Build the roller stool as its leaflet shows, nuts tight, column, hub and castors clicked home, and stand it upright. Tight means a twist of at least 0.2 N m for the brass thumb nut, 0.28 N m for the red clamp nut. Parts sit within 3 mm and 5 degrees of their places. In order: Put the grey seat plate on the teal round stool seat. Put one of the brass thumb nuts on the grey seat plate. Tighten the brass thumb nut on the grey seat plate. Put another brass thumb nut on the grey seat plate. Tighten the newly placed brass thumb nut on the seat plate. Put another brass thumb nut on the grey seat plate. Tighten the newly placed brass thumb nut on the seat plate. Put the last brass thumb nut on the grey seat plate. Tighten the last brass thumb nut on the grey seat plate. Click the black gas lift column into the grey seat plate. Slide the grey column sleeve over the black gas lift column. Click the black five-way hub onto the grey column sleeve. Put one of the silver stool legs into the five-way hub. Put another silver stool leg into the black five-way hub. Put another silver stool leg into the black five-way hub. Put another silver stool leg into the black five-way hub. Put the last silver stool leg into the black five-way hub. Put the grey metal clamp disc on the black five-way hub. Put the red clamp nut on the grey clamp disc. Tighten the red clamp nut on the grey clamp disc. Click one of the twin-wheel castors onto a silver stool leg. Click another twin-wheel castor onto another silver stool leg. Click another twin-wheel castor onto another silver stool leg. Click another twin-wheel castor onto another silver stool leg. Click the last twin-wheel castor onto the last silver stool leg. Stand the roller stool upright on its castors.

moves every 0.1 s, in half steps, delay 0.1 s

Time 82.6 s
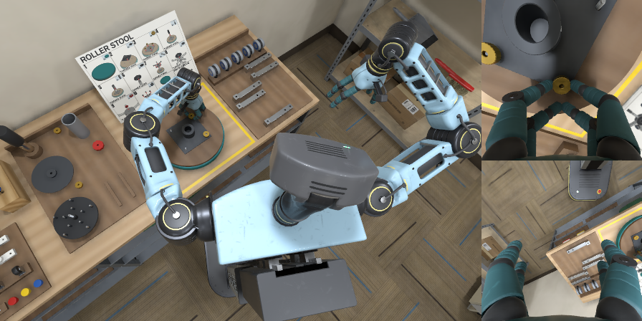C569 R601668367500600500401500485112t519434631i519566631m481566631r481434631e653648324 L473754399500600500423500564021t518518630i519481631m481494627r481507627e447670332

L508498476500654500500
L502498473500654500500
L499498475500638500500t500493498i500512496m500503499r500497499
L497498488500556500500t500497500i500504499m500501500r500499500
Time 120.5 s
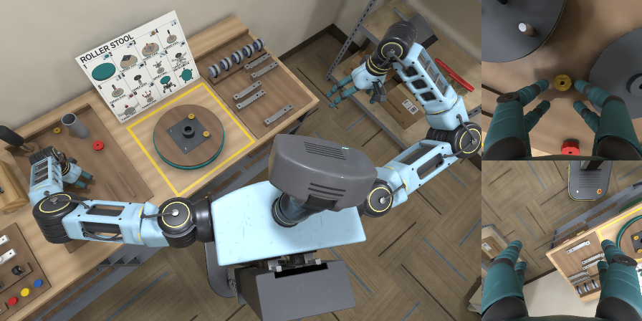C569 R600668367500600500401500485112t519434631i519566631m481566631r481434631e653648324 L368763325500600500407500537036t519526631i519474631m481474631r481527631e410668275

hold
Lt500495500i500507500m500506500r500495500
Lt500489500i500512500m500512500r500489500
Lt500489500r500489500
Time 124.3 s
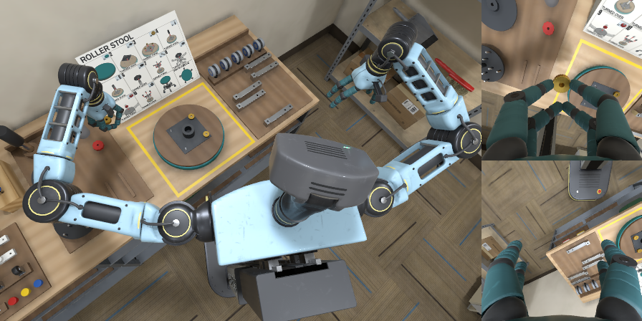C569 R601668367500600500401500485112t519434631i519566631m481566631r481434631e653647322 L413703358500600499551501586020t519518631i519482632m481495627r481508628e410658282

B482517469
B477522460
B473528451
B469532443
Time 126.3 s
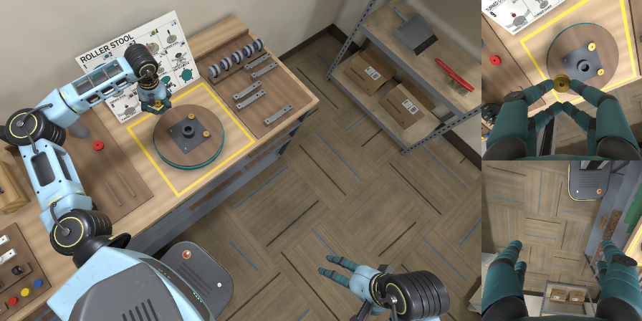C569 R577668235500600500425500566112t519434631i519566631m481566631r481434631e578647167 L449703373499600500598501517020t519518631i519482632m481495627r481508628e391658326

hold
hold
hold
hold
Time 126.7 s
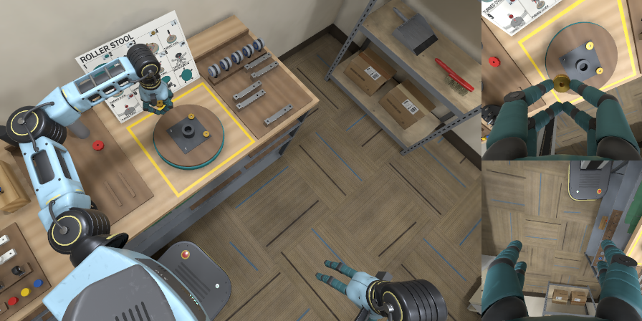C569 R577668235500600500425500567112t519434631i519566631m481566631r481434631e577647166 L450703373499600499599501516020t519518631i519482632m481495627r481508628e390658326

hold
hold
hold
hold
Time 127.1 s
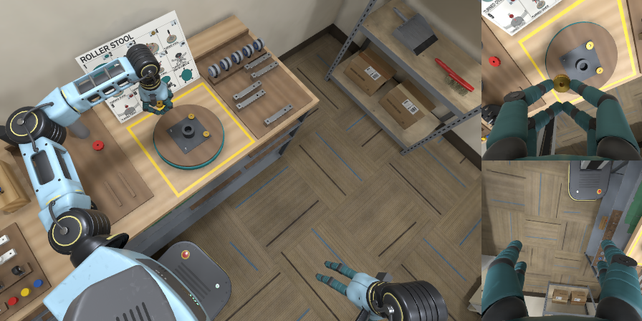C569 R577668234500600500425500567112t519434631i519566631m481566631r481434631e577647166 L450703373499600500599501516020t519518631i519482632m481495627r481508628e390658326

hold
hold
hold
R499504498 L499504498
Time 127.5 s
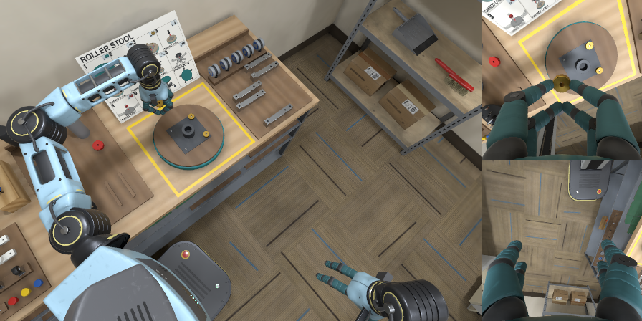C569 R577668234500600500425500567112t519434631i519566631m481566631r481434631e577647166 L450703373499600500599501516020t519518631i519482632m481495627r481508628e390658326

R499516498e501516502 L499516498e503516501
R499532498e501532502 L499530498e503532501
R499548498e501548502 L499546498e503546501
R499560498e500556500 L499558498e501554502
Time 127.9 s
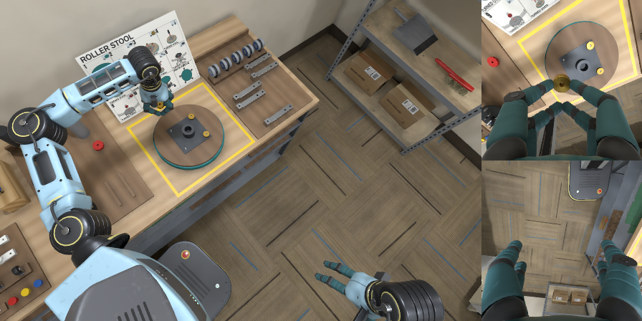C569 R577670234500600500425500567112t519434631i519566631m481566631r481434631e577650166 L450706373499600500599501516020t519518631i519482632m481495627r481508628e390660326

R499566496e499560498 L499564498e501558502
R499562496e500558500 L499560496e501560502
R499556496e501556502 L499556496e501556502
R499552498e501552502 L499552498e503552501
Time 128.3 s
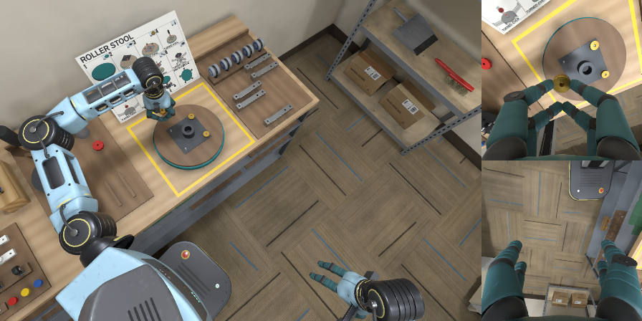C569 R577682234500600500425500567112t519434631i519566631m481566631r481434631e577662165 L450717373499600500599501516020t519518631i519482632m481495627r481508628e390672326

R499552498e501552502 L499552498e503552501
R499550498e501552502 L499550498e503552501
R499550498e501552502 L499550498e503552501
R499550498e501552502 L499550498e503552501
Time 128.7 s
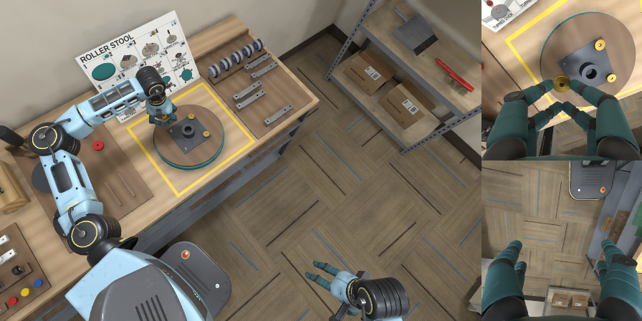C569 R577691234500600500425500567112t519434631i519566631m481566631r481434631e577670165 L450726373499600500599501516020t519518631i519482632m481495627r481508628e390680326

R499552498e501552502 L499550498e503552501
R499550498e501550502 L499548498e503552501
R499546498e501548502 L499546498e503550501
R499538498e500546504 L499538498e503548501
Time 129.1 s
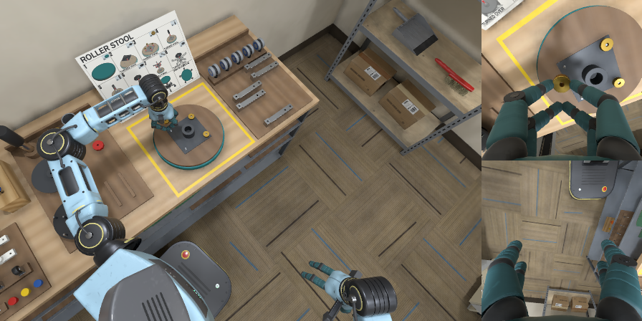C569 R577699234500600500425500567112t519434631i519566631m481566631r481434631e577677165 L450734373499600500599501516020t519518631i519482632m481495627r481508628e390687326

R499524496e500534506 L499524496e501536504
hold
hold
L499500498
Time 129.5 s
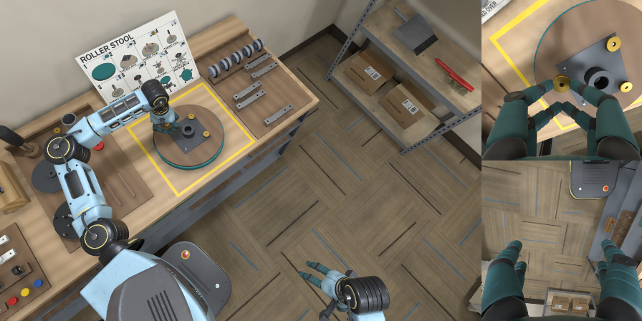C569 R577703234500600500425500567112t519434631i519566631m481566631r481434631e577683166 L450739373499600500599501516020t519518631i519482632m481495627r481508628e390694326

R499502498
hold
hold
L503526503
L509552507
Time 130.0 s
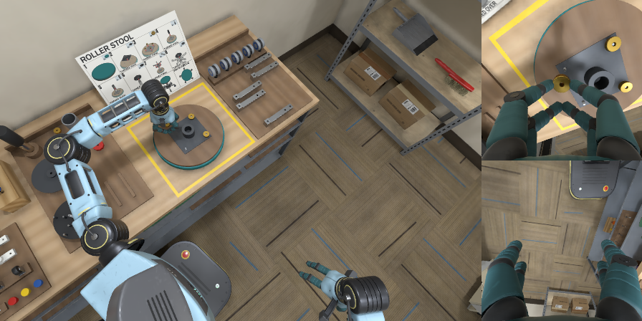C569 R577704234500600500425500567112t519434631i519566631m481566631r481434631e577683166 L450740373499600500599501516020t519518631i519482632m481495627r481508628e391694326

L509560507
L506548504
L502528499
hold
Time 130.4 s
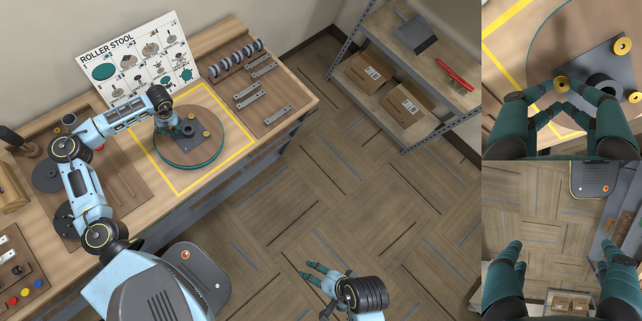C569 R577704234500600500425500567112t519434631i519566631m481566631r481434631e577683166 L451748374499600499599501516020t519518631i519482632m481495627r481508628e392695327

hold
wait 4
L497500499
hold
L497504499
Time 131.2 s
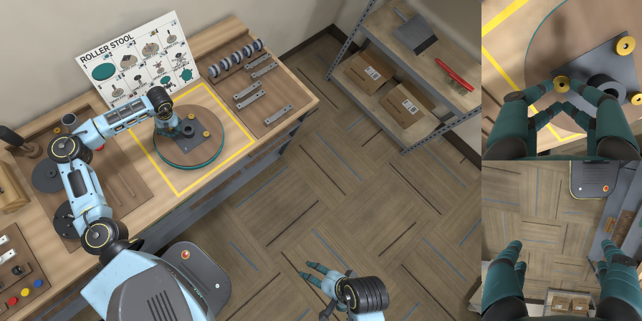C569 R577704234500600500425500567112t519434631i519566631m481566631r481434631e577683166 L451749374499600500599501516020t519518631i519482632m481495627r481508628e391695326

L499508498
L499512498
L499514498501500497500
L500514500
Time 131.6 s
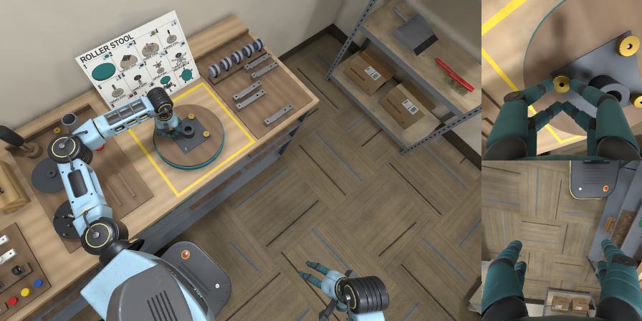C569 R577704234500600500425500567112t519434631i519566631m481566631r481434631e577683166 L451751374499600500599501516020t519518631i519482632m481495627r481508628e391696326

L499512498
L499512498
L499512498
L497510499
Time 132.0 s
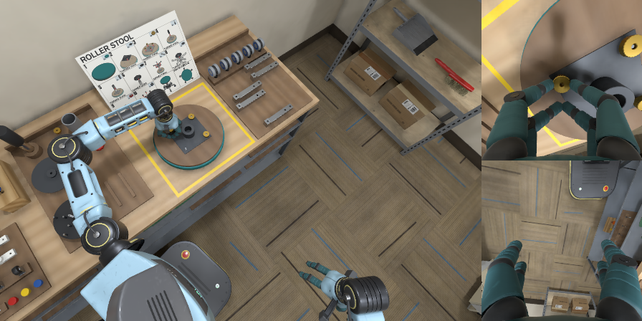C569 R577704234500600500425500567112t519434631i519566631m481566631r481434631e577683166 L451753374500600500599500516020t519518631i519482632m481495627r481508628e391696326

L497508499
L497498499
hold
hold
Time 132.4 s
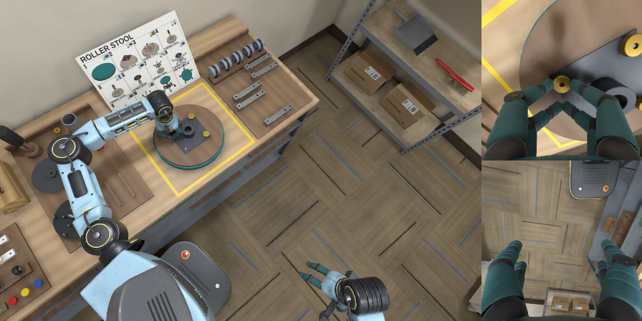C569 R577704234500600500425500567112t519434631i519566631m481566631r481434631e577683166 L451753374500600500599500516020t519518631i519482631m481495627r481508628e391696326

hold
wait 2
L491500499500550500500
L483500500500600500500
L478500504500638500500
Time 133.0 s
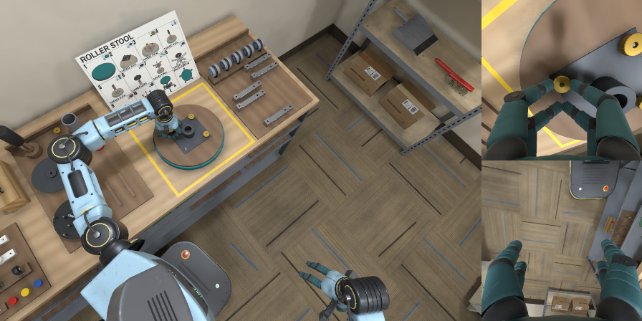C569 R577704234500600500425500567112t519434631i519566631m481566631r481434631e577683166 L451753374500600500600500502020t519518631i519482631m481495627r481508628e390696326

L478500509500650500500
L479500513500652500500
L483500517502654499500
L488500520502654499500
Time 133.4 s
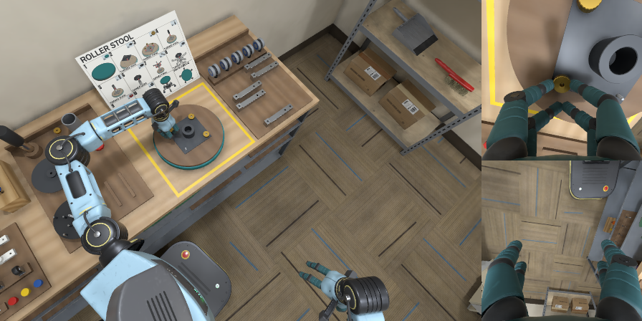C569 R577704234500600500425500567112t519434631i519566631m481566631r481434631e577683166 L447753375500600500575500434020t519518631i519482631m481495627r481508628e389697325

L494498522502654499500
L498498522501656502500e515496511
L502498521501640502500t500492498i501512496r500497499e515496511
L500498506500558500500t500497500i500504499m500501500r500499500e507496506
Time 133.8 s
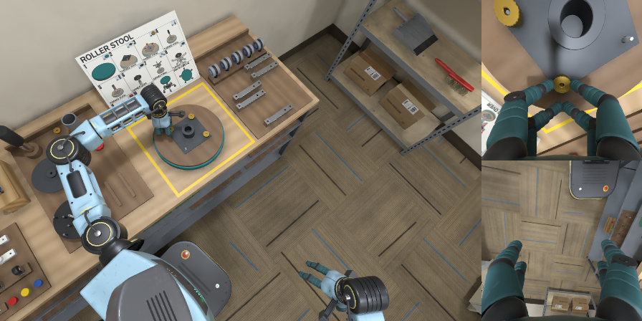C569 R577704234500600500425500567112t519434631i519566631m481566631r481434631e577683166 L446753379500600500496500400020t519518631i519482631m481495627r481508628e390697326

L499498492500464500500t500501500i500499500m500499500r500501500
L499500481500394500500t500503500i500497500m500497500r500503500
L499500477500364500500t500505499i500495499m500495500r500505500
L504500477500354500500t500505499m500488502r500510501
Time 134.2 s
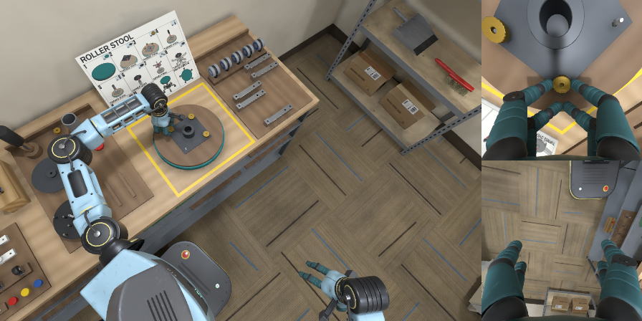C569 R577704234500600500425500567112t519434631i519566631m481566631r481434631e577683166 L446753379500600500502500400025t519521632i519479632m481493628r481510628e390697326

L508500477500352500500m500487502r500511502
L514500481500352500500t499500500i500499500m500489503r500509502
L516500485500352500500t500495500i500505500m500500502r500499502
Re501502502 L519500488500352500500t500490500i500505500m500502501r500498501e509494505
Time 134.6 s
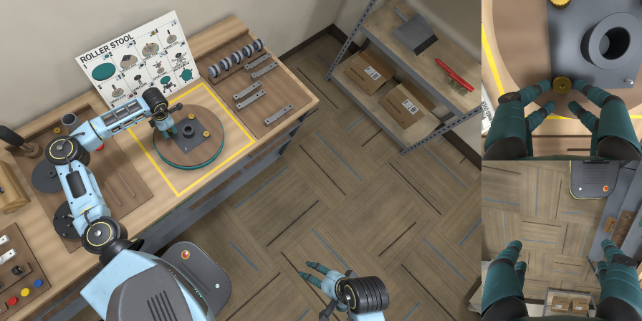C569 R577704234500600500425500567112t519434631i519566631m481566631r481434631e577683166 L447754376500600500569500428032t519525631i519476631m481481630r481519630e389697325

L518498491500368500500t500496500i500505500r500497500
L507498495500448500500t500501500i500505500m500503500r500497500
L492498501500542500500t500498500i500502500m500501500r500498500
L481498505500612500500t500493498i500507497m500507498r500493498
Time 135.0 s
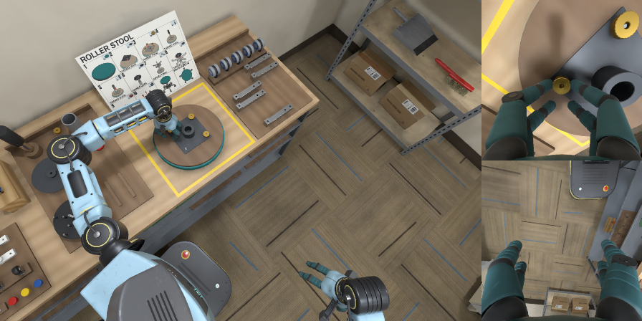C569 R577704234500600500425500567112t519434631i519566631m481566631r481434631e577683166 L450754374500600500599500487023t519520631i519481631m481484631r481516631e390696326

L480498508500642500500t500489497i500512496m500511496r500489496
L481500512500652500500t500489496i500514495m500512495r500488495
L483498517500654500500t500489496i500514495m500509496r500490496
L488498520500654500500m500505498r500495498
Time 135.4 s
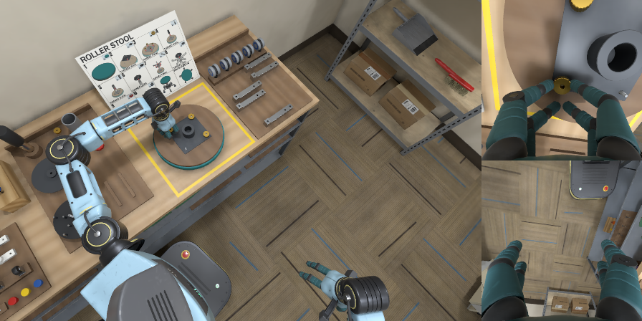C569 R577704234500600500425500567112t519434631i519566631m481566631r481434631e577683166 L447754376500600500560500420020t519518631i519482631m481493627r481507627e390697325

L494498522502654499500
L498498522502654499500e515496511
L502498521502638499500t500492498i500511497m500503499r500497499e515496511
L499498509500556500500t500497499i500504499m500501499r500499499e507496506
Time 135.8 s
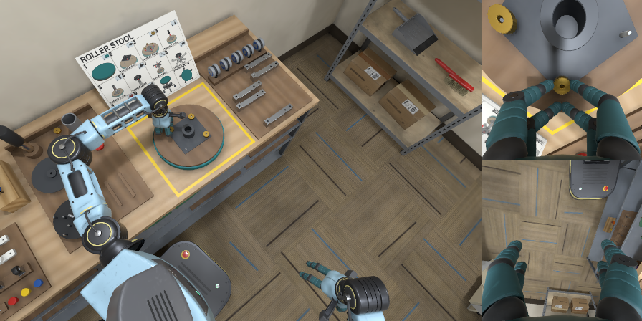C569 R577704234500600500425500567112t519434631i519566631m481566631r481434631e577683166 L446754380500600500476500403020t519518631i519482631m481494627r481506627e391697326

L495498493500460500500t500501500i500499500m500499500r500501500e496500500
L493498483500388500500t500503500i500497500m500497500r500503500e489500494
L497498477500356500500t500504499i500495499m500495500r500505500e489500494
L503498475500348500500r500504500e491500495
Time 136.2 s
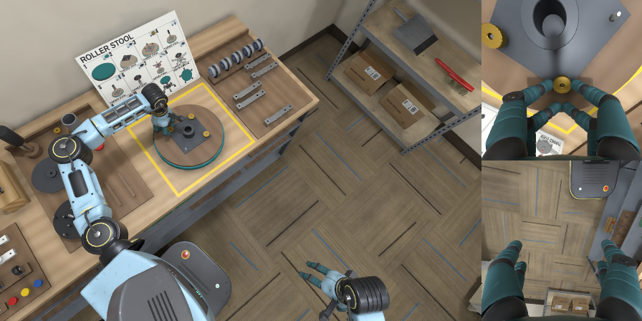C569 R577704234500600500425500567112t519434631i519566631m481566631r481434631e577683166 L446754380500600500484500401024t519520631i519480631m481492628r481508628e391697326

L509500475500346500500t500502500i500499500e495500498
L513500478500346500500t500500501m500493502r500507502e500500500
L516500481500346500500t499496501i500504501m500497504r500503504e503500503
L520498486500346500500e509500505
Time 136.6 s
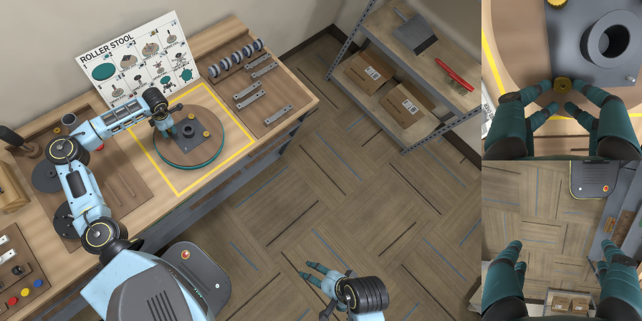C569 R577704234500600500425500567112t519434631i519566631m481566631r481434631e577683166 L447754376500600500575500433029t519523631i519478631m481486628r481514628e389696325

L520498490500362500500t500495500i500505500m500500502r500500502e511500506
L507498495500444500500t500499500i500505500e506500504
L492498501500540500500t500497498i500505498m500504498r500496498e497500499
L483498505500612500500t500493497i500510496m500509496r500490496e494500496
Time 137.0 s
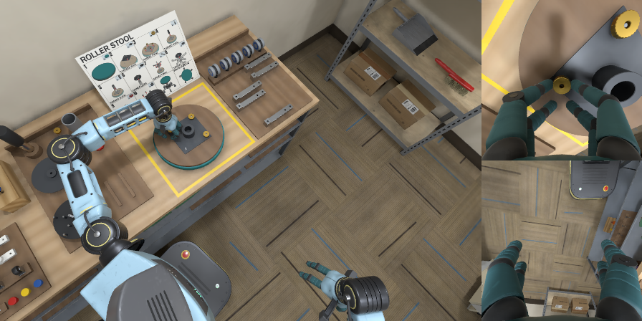C569 R577704234500600500425500567112t519434631i519566631m481566631r481434631e577683166 L450754374500600500599500490023t518520632i519481631m481485631r481515631e391696326

L480498510500642500500t500489496i500515494m500514494r500486494e495500498
L482498514500652500500i500514495e497500499
L485498517500654500500e503500501
L488498520500654500500m500505498e506500504
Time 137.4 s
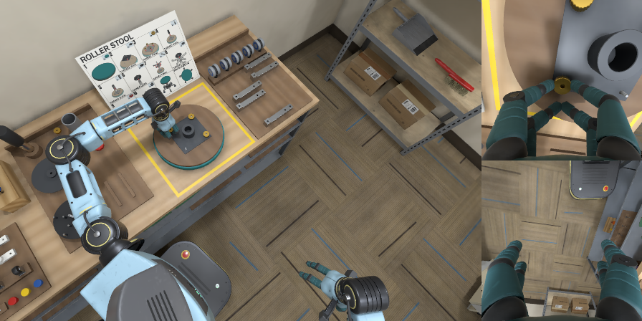C569 R577704234500600500425500567112t519434631i519566631m481566631r481434631e577683166 L447754376500600500569500427020t519519630i519483631m481494628r481506628e390696325

L494498522500654500500e511500506
L498498522500654500500e516500509
L503498518500638500500t500493498i500510496m500504498r500496498e516500509
L500498506502556499500t500498499i500503499m500501499r500499499e508500503
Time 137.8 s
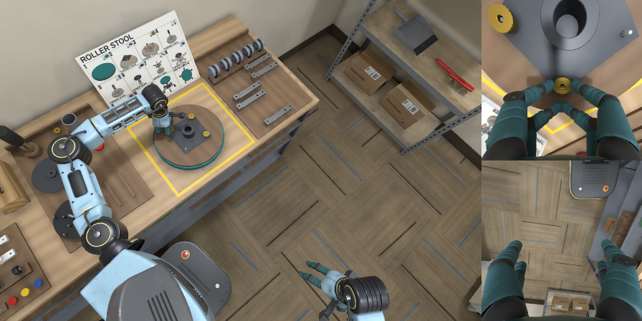C569 R577704234500600500425500567112t519434631i519566631m481566631r481434631e577683166 L446754379500600500486500401020t519519630i519483631m481494628r481506628e391696326

L497498493502460499500t500501500i500499500m500499500r500501500
L495498481500388500500t500503500i500497500m500497500r500503500
L497498475500358500500t500504500i500496500m500496500r500504500
L503498475500348500500
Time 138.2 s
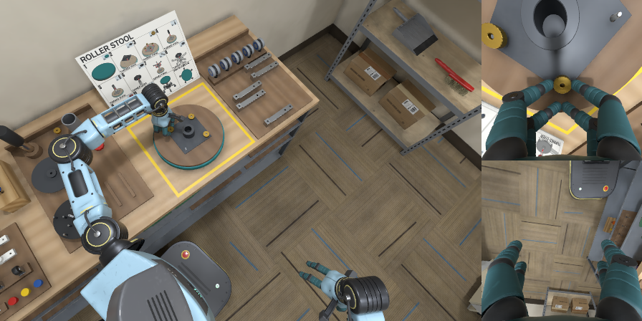C569 R577704234500600500425500567112t519434631i519566631m481566631r481434631e577683166 L446754379500600500495500400025t519521631i519480631m481492628r481508628e390697326

L508498477500346500500t500501500
L512500480499346498500t500499500m500492502r500509502
L517498483499346498500t500496500i500504500m500496503r500504503
L520498486500346500500r500503503e507496506
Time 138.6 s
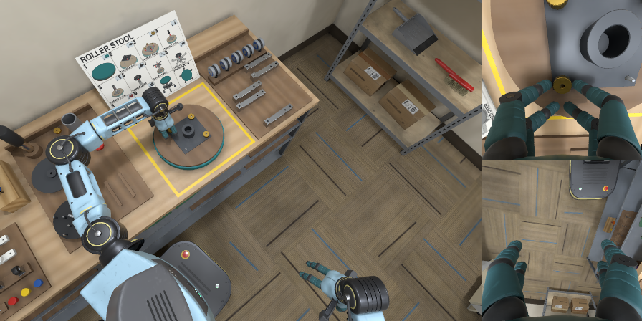C569 R577704234500600500425500567112t519434631i519566631m481566631r481434631e577683166 L447754376500600500567500425029t519523631i519478631m481488628r481512628e389697325

L522498489500354500500t500496501m500500502e512496508
L515498494500394500500t500496500i500504500e509496507
Lt500499499i500504499m500502499r500498499e504500505
Lt500495498i500510497m500507497r500492497
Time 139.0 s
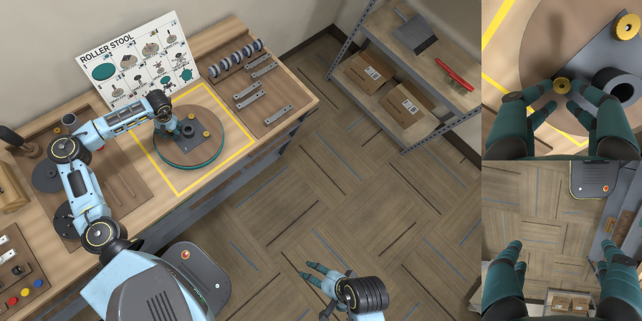C569 R577704234500600500425500567112t519434631i519566631m481566631r481434631e577683166 L450754374500600500600500498023t519520631i519480631m481485631r481515631e391697326

L499500498500494500500t500492497i500515495m500513495r500487495
Lt500491497i500514495r500488495
Lt500490497i500515495m500509497r500491497
Lt500490497
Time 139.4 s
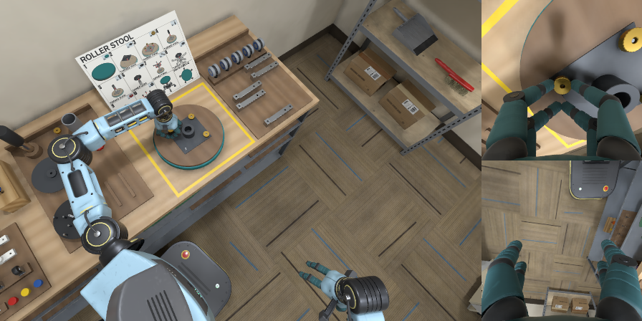C569 R577704234500600500425500567112t519434631i519566631m481566631r481434631e577683166 L451754374500600500600500507021t519520631i519482631m481493628r481506628e391697326

L495498498500526500500
L487498499500574500500
L482498503500618500500
L479498506500642500500
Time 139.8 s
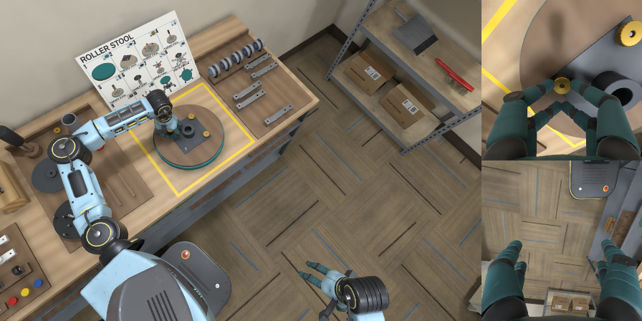C569 R577704234500600500425500567112t519434631i519566631m481566631r481434631e577683166 L450754374500600500599500484020t519519631i519482631m481494628r481506628e390697326

L479498513500650500500
L482498516502654499500
L486498519502654499500e504496505
L491498521500654500500e507496506
